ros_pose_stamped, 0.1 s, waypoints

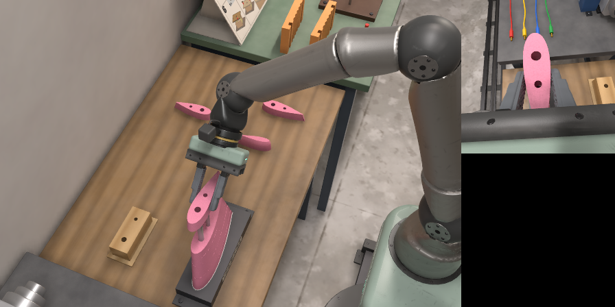R 493 158 1061, 1 73 -68, 100 -1 1, 32. Base. Camera 221 639 1985, 24 -53 -81, -92 -38 -2
pose: {position: {x: 0.4931, y: 0.1578, z: 1.0613}, orientation: {x: -0.651, y: -0.646, z: -0.285, w: 0.279}}
gripper: {position: 0.0322}
base: {forward: 0.0000, left: 0.0000, turn_left: 0.000}

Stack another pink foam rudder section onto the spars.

pose: {position: {x: 0.4939, y: 0.1577, z: 1.0476}, orientation: {x: -0.656, y: -0.651, z: -0.274, w: 0.268}}
gripper: {position: 0.0222}
base: {forward: 0.0001, left: -0.0004, turn_left: 0.000}
